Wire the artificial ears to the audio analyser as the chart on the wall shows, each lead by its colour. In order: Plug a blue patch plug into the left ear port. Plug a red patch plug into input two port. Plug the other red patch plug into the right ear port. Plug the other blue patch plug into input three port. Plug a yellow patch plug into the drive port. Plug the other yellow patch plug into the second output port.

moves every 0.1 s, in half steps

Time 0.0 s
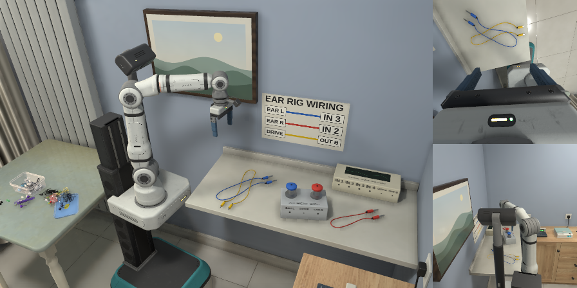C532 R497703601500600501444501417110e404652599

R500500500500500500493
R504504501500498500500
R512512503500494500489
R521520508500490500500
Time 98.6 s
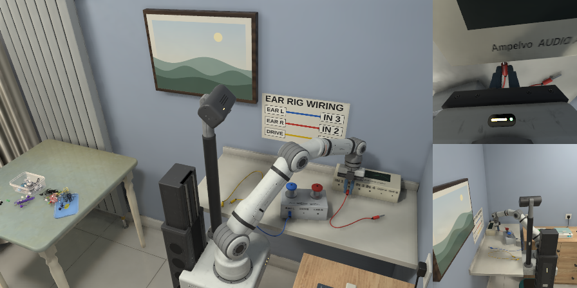C532 R637781575492598484590501457013e564701538

R504500509
R500500500500500500500
R500500500502500499500
hold
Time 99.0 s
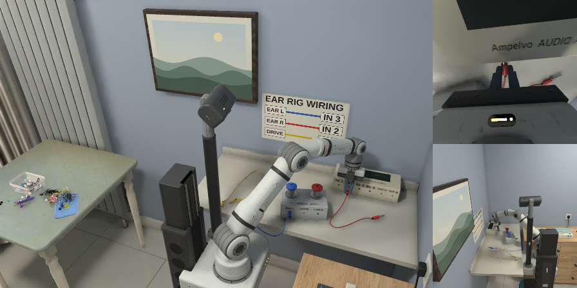C532 R637781575492598484590501457013e564701538

hold
hold
R499500502
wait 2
R500500500
R498498499
R498496499
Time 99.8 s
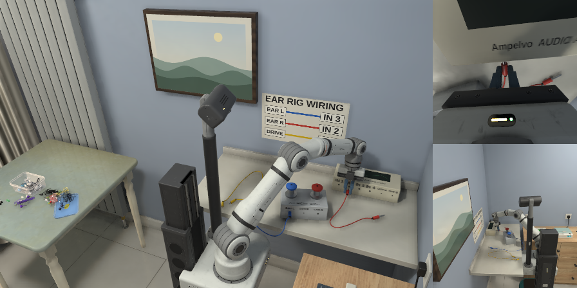C532 R637781575492598484590501457013e563701537

hold
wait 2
R501500502
R501500504
R501500504
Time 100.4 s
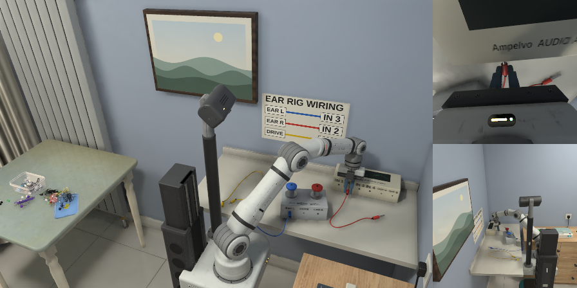C532 R637781575492598484590501457013e563701538

R501500504
R503500505
R502500507
R502500509
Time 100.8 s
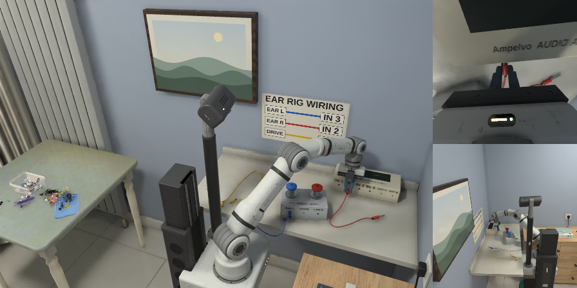C532 R637780576492598484590501457013e564701538

R502502509
R504502507
R504500507
R502502507
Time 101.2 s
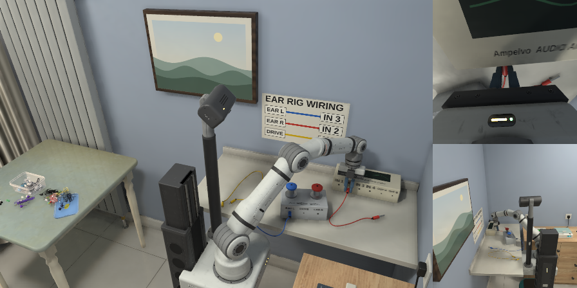C532 R638780577492598484590501457013e564703539

R504502509
R504502509
R500500500
R499500498
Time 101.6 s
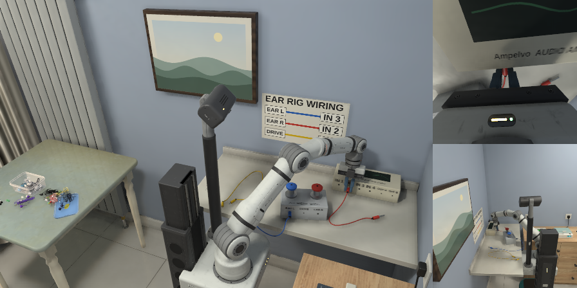C532 R638780578492598484590501457013e565703539

hold
R499500498
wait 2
R498500499500500500515
R499500502500500500511
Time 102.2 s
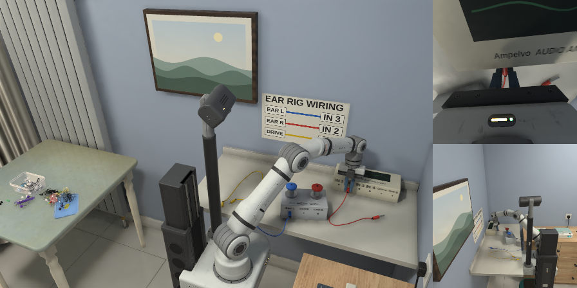C532 R638780578492599485590501457013e564703539

hold
hold
hold
R501500498
R499502498502500499500
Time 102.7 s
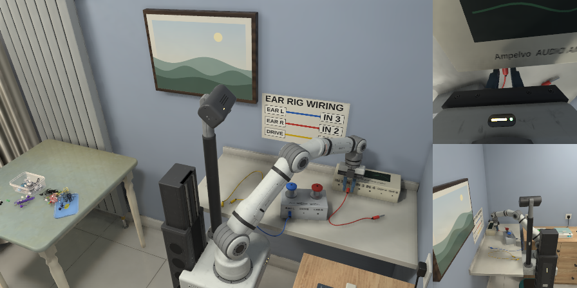C532 R638780578492599485590501457024e565703539

R499504496505500497500
R499504496509500496500
R499504498512500493500
R499504498514500493500
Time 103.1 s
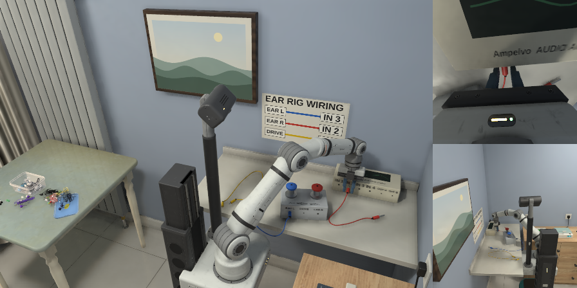C532 R638782577495599490590500457024e563700537

R498504499514500493500
R501504498512500495500
R500502500509500496500
hold
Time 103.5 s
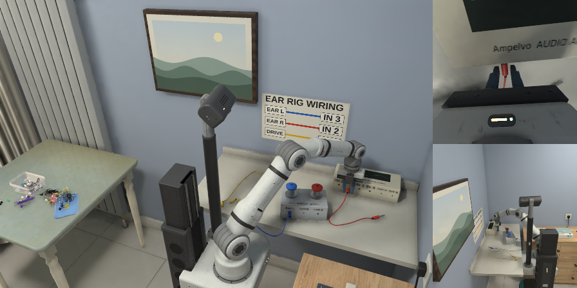C532 R638782577499600499590501457024e560696534

hold
hold
R500500500500500500476
hold
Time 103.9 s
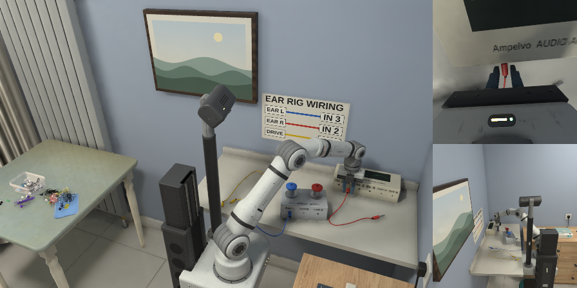C532 R638782577499600500591501457019e560696534

hold
hold
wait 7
R501500504
R502500507
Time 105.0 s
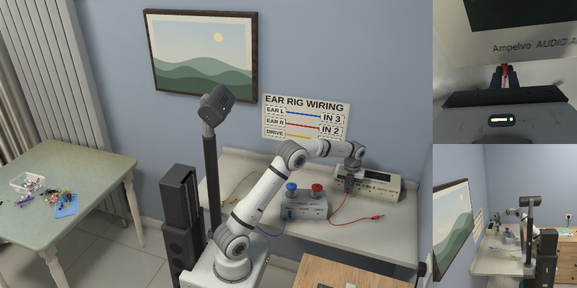C532 R638782577499600500590501457013e561696534

R504500509
R503500511
R505500512
R505500514
